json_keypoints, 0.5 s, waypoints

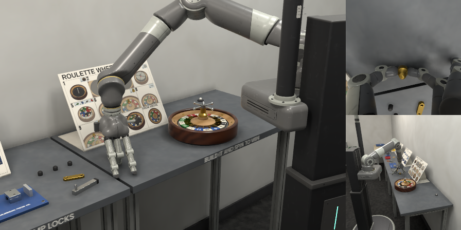R 338 550 3, -2 0 -100, -100 2 2, 20, tips 0 -25 157, 30 119 162, 0 19 159, -30 118 163. Base. Camera -1041 952 701, 85 -39 -35, -41 -91 0
{"arm": {"points": [339.8, 549.4, 123.3, 357.9, 549.4, 3.0, 318.0, 550.0, 3.6], "thumb": [0.0, -24.6, 157.0], "index": [30.3, 118.7, 162.0], "middle": [0.0, 18.7, 158.8], "ring": [-30.3, 117.8, 163.0]}, "base": [0.0, 0.0, 0.000]}

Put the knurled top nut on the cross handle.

{"arm": {"points": [339.9, 549.6, 142.6, 350.5, 549.7, 22.4, 325.6, 550.1, 22.8], "thumb": [0.0, -15.7, 153.1], "index": [30.3, 104.5, 171.5], "middle": [0.0, 4.8, 153.0], "ring": [-30.3, 105.6, 171.7]}, "base": [0.1, 0.0, 0.000]}
